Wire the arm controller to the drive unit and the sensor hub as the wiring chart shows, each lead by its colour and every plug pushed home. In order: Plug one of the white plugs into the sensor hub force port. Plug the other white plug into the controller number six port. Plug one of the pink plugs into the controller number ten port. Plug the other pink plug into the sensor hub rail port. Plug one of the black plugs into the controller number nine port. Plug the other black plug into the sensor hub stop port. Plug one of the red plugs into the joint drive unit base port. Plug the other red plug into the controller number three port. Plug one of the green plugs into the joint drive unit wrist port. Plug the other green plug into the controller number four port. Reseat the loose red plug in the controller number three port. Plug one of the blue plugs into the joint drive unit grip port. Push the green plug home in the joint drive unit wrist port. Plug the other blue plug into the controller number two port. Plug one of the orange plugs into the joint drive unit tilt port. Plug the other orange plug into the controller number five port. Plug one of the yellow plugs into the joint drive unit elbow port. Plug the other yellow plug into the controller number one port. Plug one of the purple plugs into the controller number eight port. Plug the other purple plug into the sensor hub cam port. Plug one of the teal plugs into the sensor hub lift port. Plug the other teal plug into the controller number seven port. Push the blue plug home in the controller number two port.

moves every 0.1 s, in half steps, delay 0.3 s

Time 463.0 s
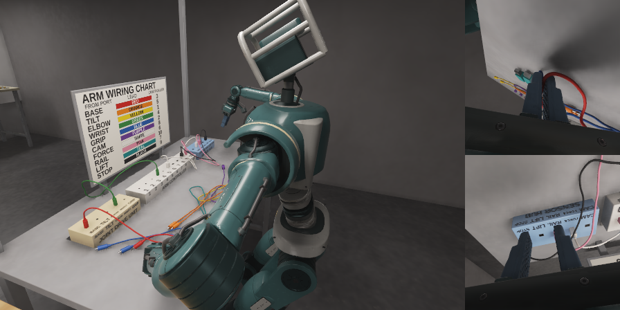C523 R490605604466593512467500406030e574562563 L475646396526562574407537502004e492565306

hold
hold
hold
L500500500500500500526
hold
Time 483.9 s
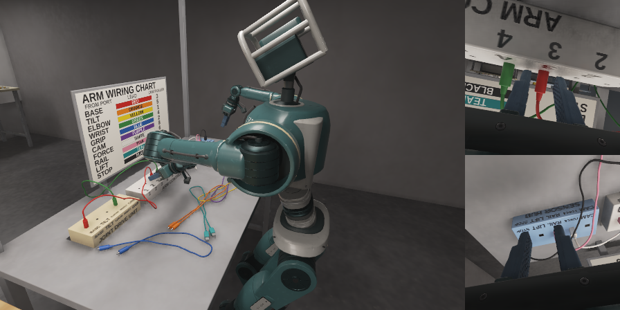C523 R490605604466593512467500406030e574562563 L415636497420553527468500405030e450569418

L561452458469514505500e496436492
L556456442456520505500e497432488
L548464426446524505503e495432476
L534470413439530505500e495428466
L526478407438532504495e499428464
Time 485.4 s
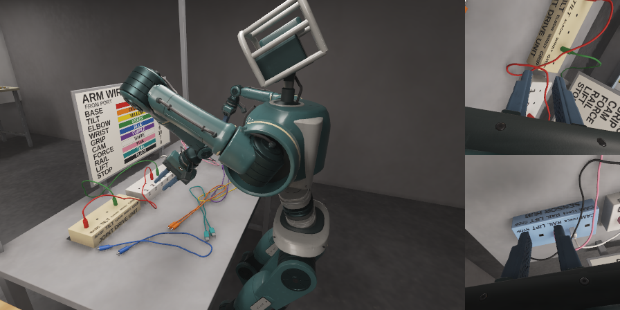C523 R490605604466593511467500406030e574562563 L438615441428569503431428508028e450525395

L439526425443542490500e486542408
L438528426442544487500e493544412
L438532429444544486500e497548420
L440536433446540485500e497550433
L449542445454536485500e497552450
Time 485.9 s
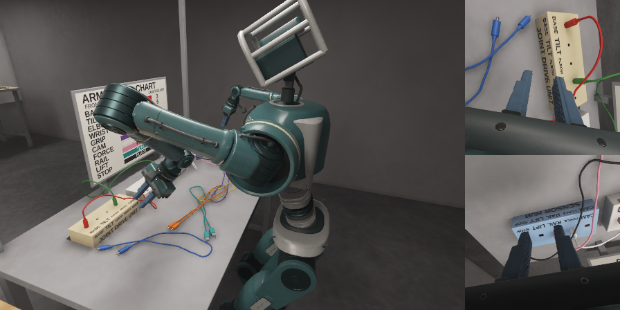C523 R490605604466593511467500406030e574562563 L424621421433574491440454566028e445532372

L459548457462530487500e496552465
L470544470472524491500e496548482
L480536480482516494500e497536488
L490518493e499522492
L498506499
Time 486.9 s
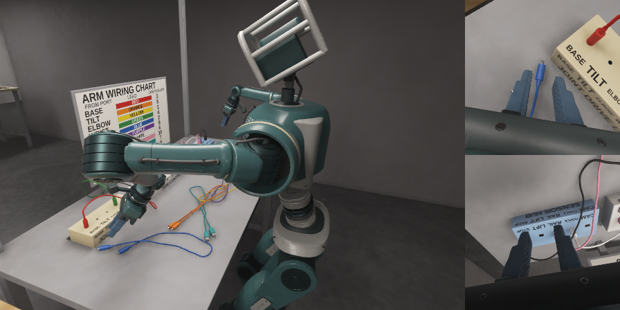C523 R490605604466593512467500406030e574562563 L409635405438576479467500595028e444550355

L476554492e501562486
L482544494500502500500e505552486
L488528496e503530492
L494512498e501512498
Le501508498
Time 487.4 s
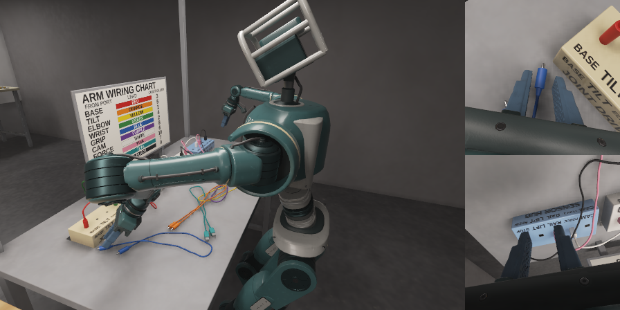C523 R490606604466593512467500406030e574562563 L404646403438576479468500595028e444561353

hold
L500500500500500500472
hold
L500500500
hold
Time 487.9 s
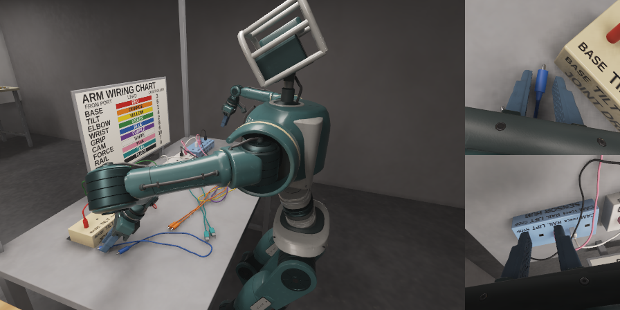C523 R490605604466593512467500406030e574562563 L402649403438575479469500595028e444565352

hold
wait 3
L503486500502498501500
L506470502506496502500
L511452506510492503500
L514442511516486505500
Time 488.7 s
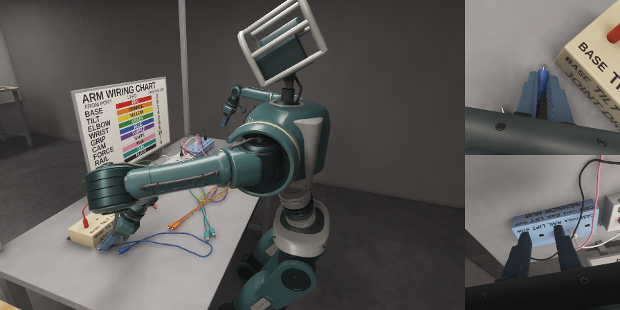C523 R490605604466593512467500406030e574562563 L402649403438575479469500595013e444565352

L521436518527476507500
L525436523537468510500
L527438530546460512500e507492488
L528440536553454512500e503490492
L529440539556452512500
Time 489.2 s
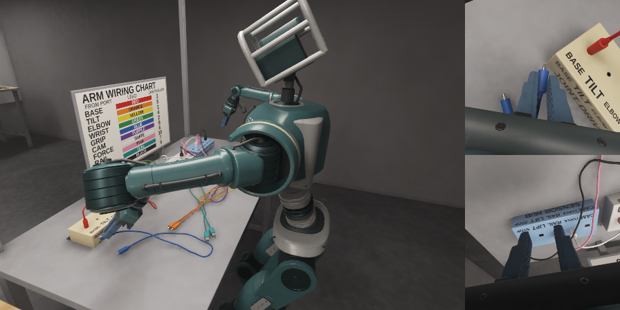C523 R490605604466593512467500406030e574562563 L406636405437576483459487590013e446562347

L529442539559452511500
L529446539560452510500
L525448541560452507500
L517456545559454504500
L506466549562454504500
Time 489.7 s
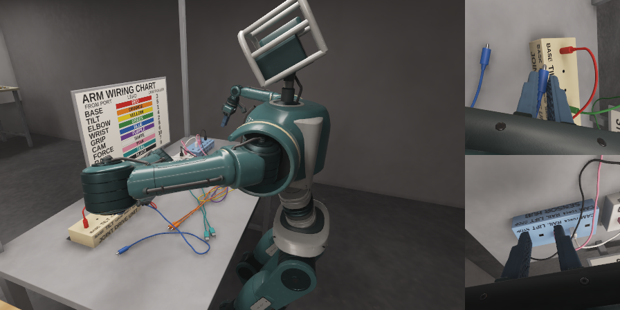C523 R490605604466593512467500406030e574562563 L413622413435575492435450557013e447560345

L493482557563454502500
L480496560562454501500e487524535
L471504566561454498500
L467508568562454496500
L467510568562456496500
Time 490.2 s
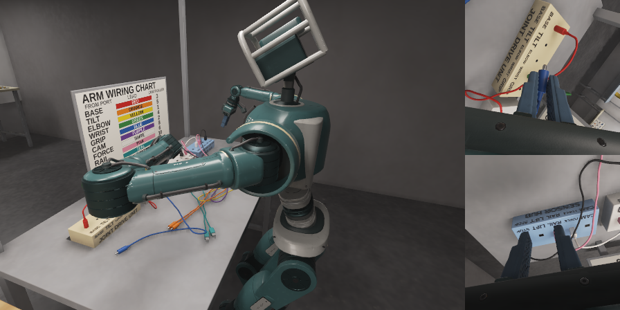C523 R490605604466593512467500406030e574562563 L417610426432573505427433485013e446564349

L467512565562458496500
L468520561561460495500
L469530555558462493500e502546531
L475542541548468493500
L481552529536476495500
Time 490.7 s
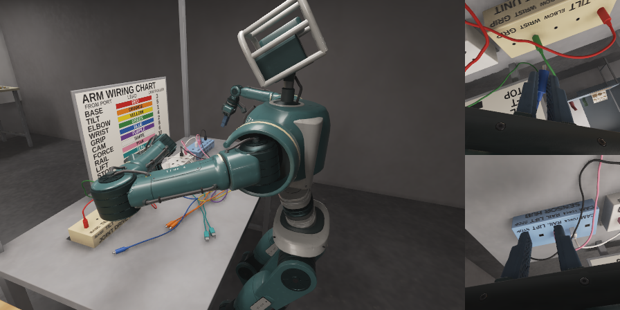C523 R490605604466593512467500406030e574562563 L409612444430569517445461426012e443574360

L488550516525484496500
L491540508517490498500
L496522505508496499500
hold
hold
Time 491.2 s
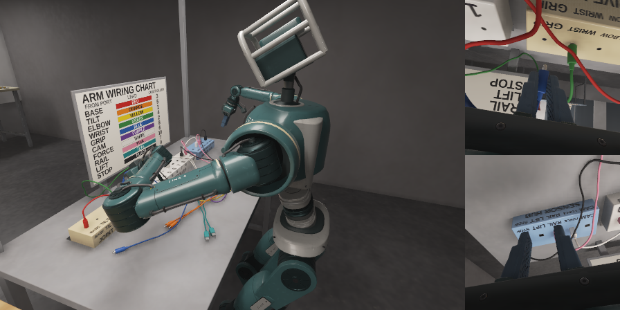C523 R490605604466593512467500406030e574562563 L403623454428566524466497406012e445586365

L501500498
hold
hold
hold
hold
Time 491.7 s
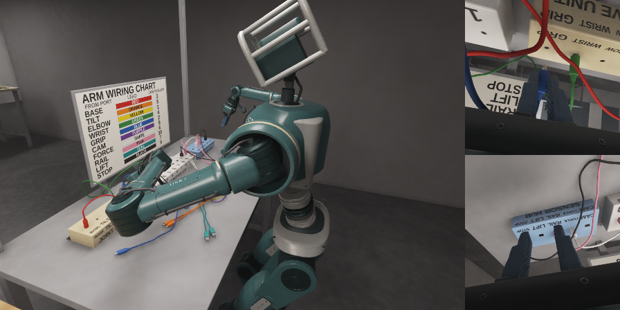C523 R490605604466593512467500406030e574562563 L402626454428565525468501405013e445588365

hold
hold
hold
L502510501
L502518501
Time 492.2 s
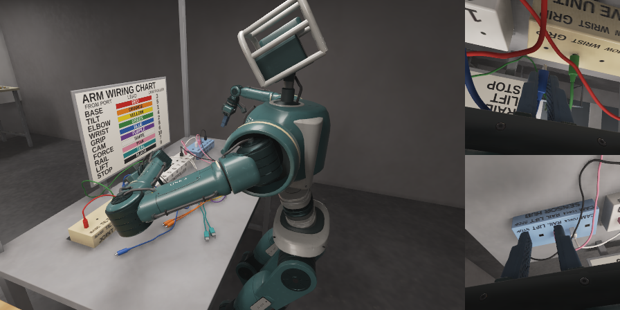C523 R490605604466593512467500406030e574562563 L402626454428565525468501405013e445588365

L500526503
L499526504
L494520505
L485512504
L486508502
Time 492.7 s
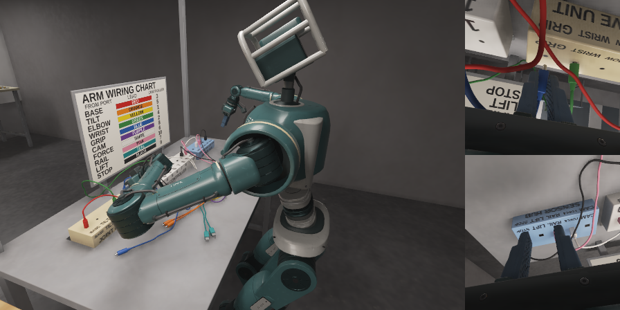C523 R490605604466593512467500406030e574562563 L403630454428565525468501405012e446590366

L492506501e498496503
L499508502e498496503
L502508501
L499510502
L496510502
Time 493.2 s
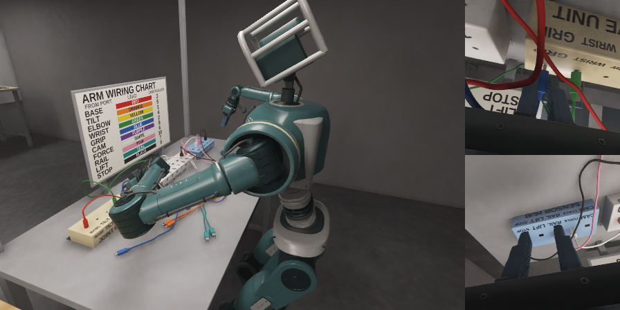C523 R490605604466593512467500406030e574562563 L400633455428565525468501405013e446591367

L497512500
L502516501
L503518500
L502522501
L502524501
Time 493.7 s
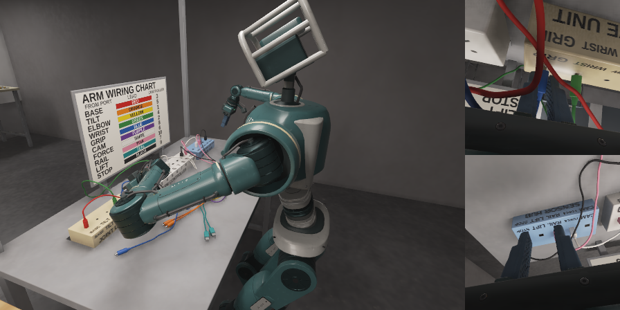C523 R490605604466593512467500406030e574562563 L400634455428564525468501405012e446591367

L502526501
hold
hold
hold
L497502500500500500500
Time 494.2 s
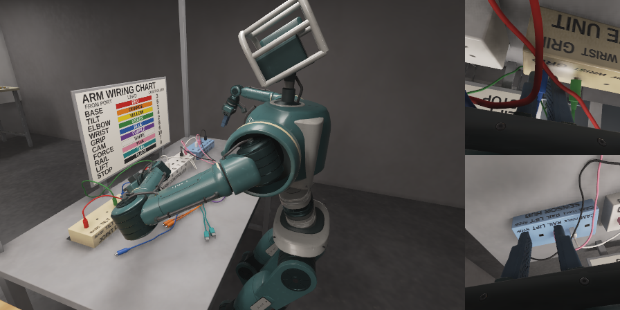C523 R490605604466593512467500406030e574562563 L400636455427563525468501405012e447592367

hold
hold
hold
L500500500
hold
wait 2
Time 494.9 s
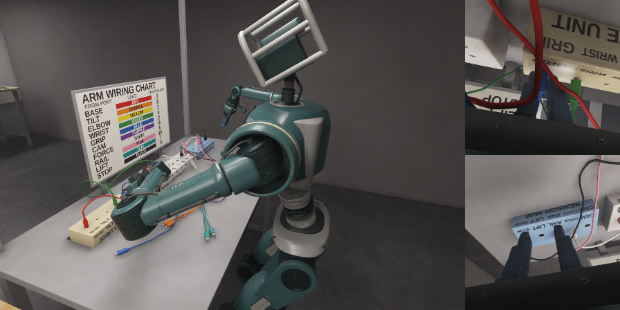C523 R490605604466593512467500406030e574562563 L400636455427563525468500405012e447593367

L500500500500500500518
hold
hold
hold
L503500500
L512498497499500494500
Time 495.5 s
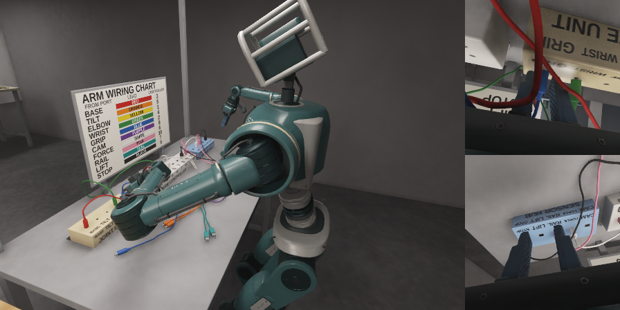C523 R490605604466593512467500406030e574562563 L400636455427563525468501405024e447593367

L522492491
L527474487
L526458485500500497500
L511444478498500493500
L496440472497500488500
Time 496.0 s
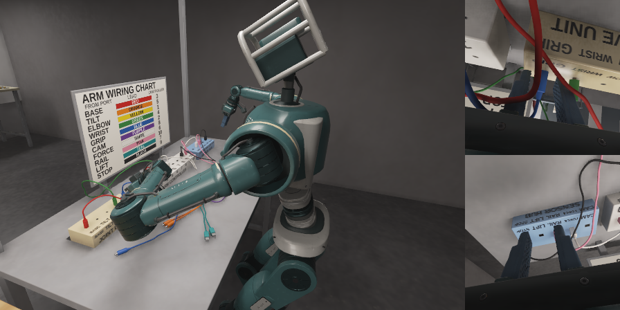C523 R490605604466593512467500406030e574562563 L402635455428565525468501405030e447592366

L477450468494500485500e491456476
L467470471495500484500
L459500477495500486500
L462526487496500489500
L475540494498500493500
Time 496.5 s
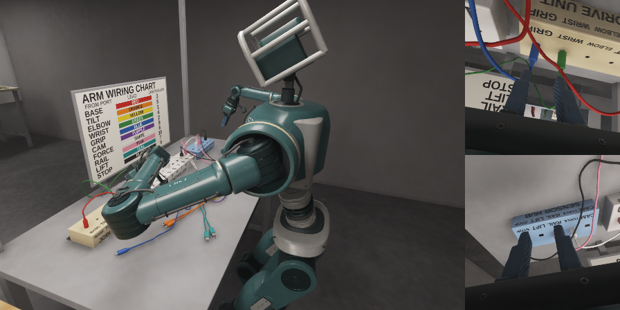C523 R490605604466593512467500406030e574562563 L404622448433571523468501405030e445585361

L488544499
L494542501
L499536502
L500528503
L500522500
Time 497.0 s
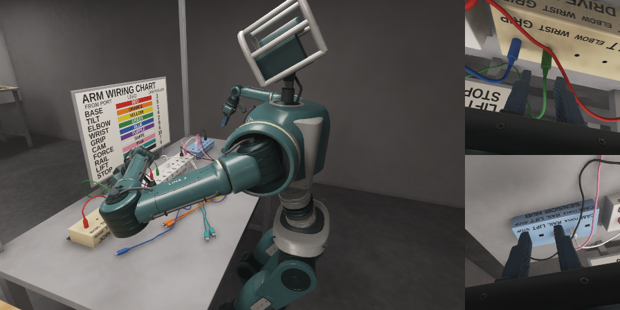C523 R490605604466593512467500406030e574562563 L396626445440577521468501405030e445585360

L498512499
hold
hold
L500500500500500500470
hold
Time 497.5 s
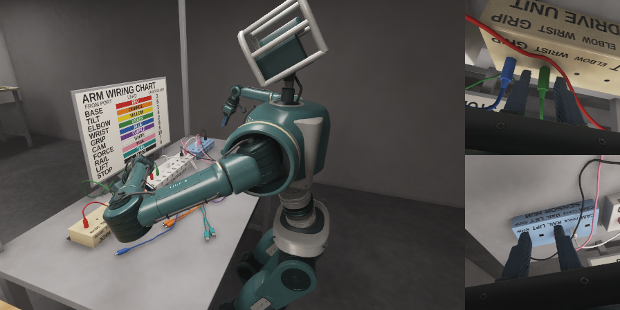C523 R490605604466593512467500406030e574562563 L396634445439577521468501405030e446588361

hold
hold
hold
hold
hold
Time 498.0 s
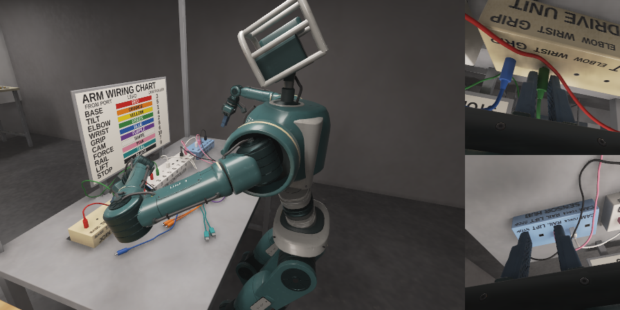C523 R490605604466593512467500406030e574562563 L396634445439577521468501405014e446588361

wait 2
L500504500
L500510500
L500514500
L500520500
L502524501e499500502
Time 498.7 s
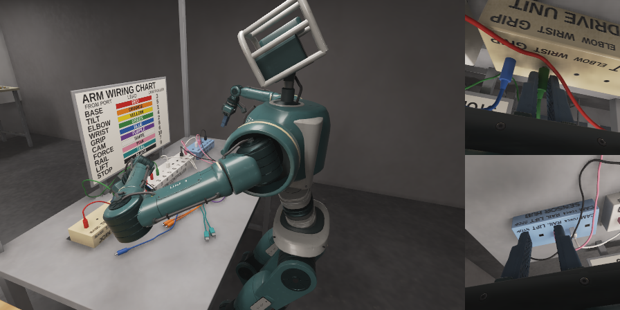C523 R490605604466593512467500406030e574562563 L396634445439577521468501405013e446588361

L502524501e499500502
L503522500e502506501
hold
hold
hold
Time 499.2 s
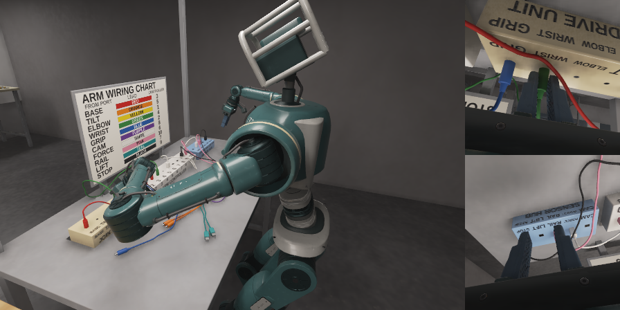C523 R490605604466593512467500406030e574562563 L396635445438575522468501405013e446588361

L497502500500500500500
hold
hold
hold
L500500500
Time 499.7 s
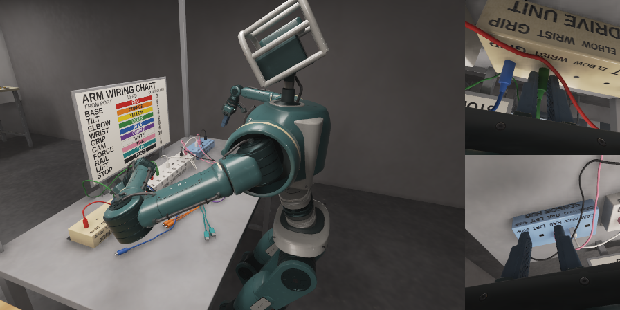C523 R490605604466593512467500406030e574562563 L396635445437575522468501405013e446588360

hold
hold
hold
L500500500500500500517
hold
hold
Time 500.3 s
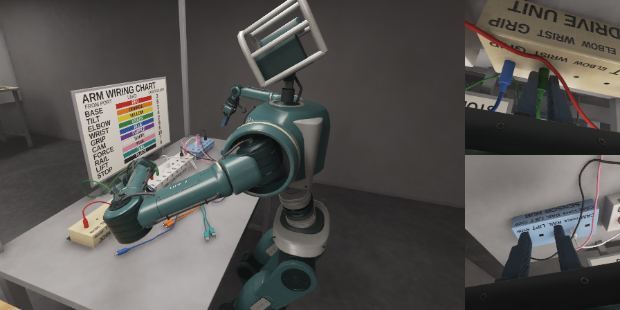C523 R490605604466593512467500406030e574562563 L396635445438575522468501405013e446588360

hold
L503500500498500499500
L510502497498502496500
L519496494496502495500
L530478487494504498500
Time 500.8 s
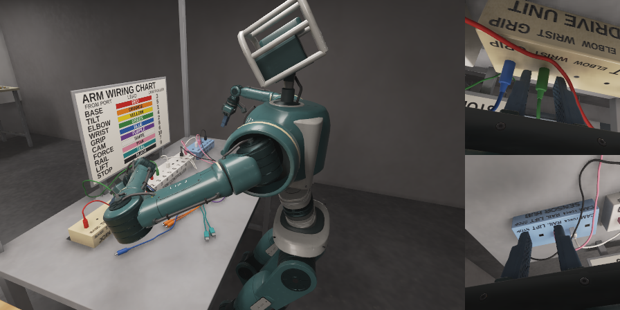C523 R490605604466593512467500406030e574562563 L396635445438575522468501405030e446588360

L539458484490508500500
L547450480480518503500
L552452477469526502500
L551464468456536502500
L545476463450544500503
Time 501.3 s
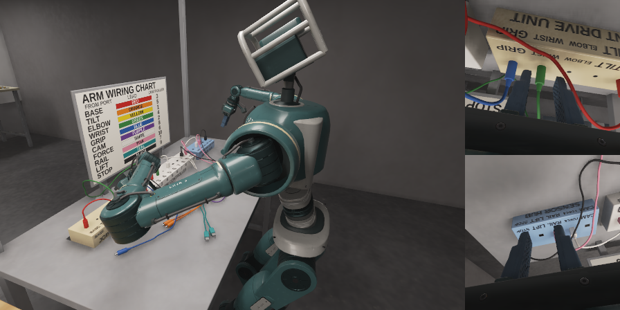C523 R490605604466593512467500406030e574562563 L403630442440577520463495407030e446586358

L532488457447546501503e495458486
L523498455446548499495e496458489
L517504453445550497500
L516506452446552495500
L516506452448552493500
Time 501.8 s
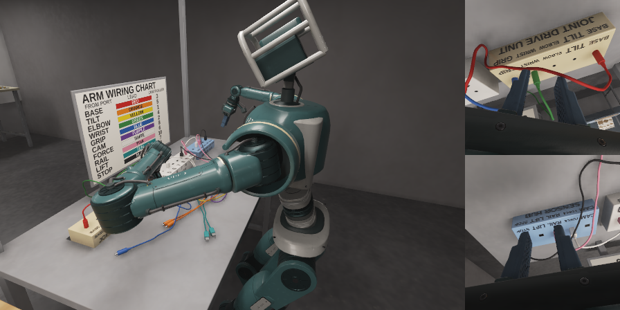C523 R490605604466593512467500406030e574562563 L414622433443582508435461435033e445577354

L516506452447550491500
L516506452448550489500
L516506452450552487500
L517506450449552485500
L517506450450552483500
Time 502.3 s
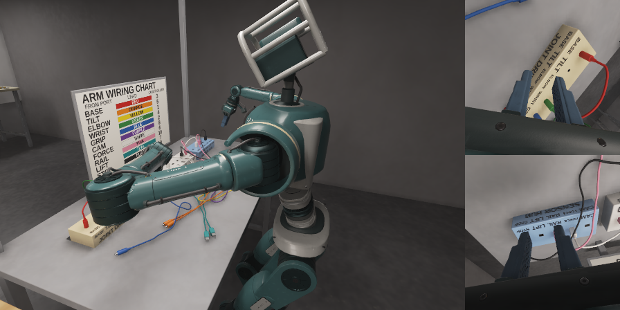C523 R490605604466593512467500406030e574562563 L418624420448585493415448495028e445569350

L515510454451552481500
L514518458453552480500
L509530464458548479500e499488502
L503538472463542480500
L498536483471532486500
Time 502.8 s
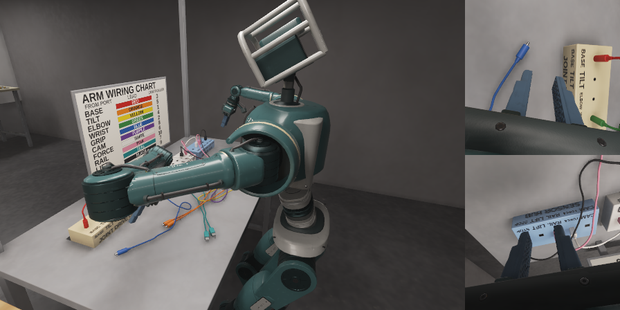C523 R490605604466593512467500406030e574562563 L422626408453586478421471555028e447564346

L498532489480522490500
L499518494490512493500
L500506500497504498500
hold
L500500500
